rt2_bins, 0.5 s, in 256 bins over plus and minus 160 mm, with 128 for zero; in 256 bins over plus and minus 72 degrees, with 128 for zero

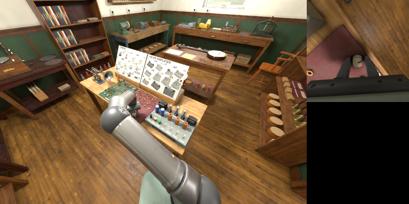R 524 356 27, 0 0 -100, -42 91 0, 35. Head 5 46. Camera 13 156 718, 70 6 -72, 8 -100 0

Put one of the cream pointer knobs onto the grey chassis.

0 128 128 128 128 128 128 215 128 128
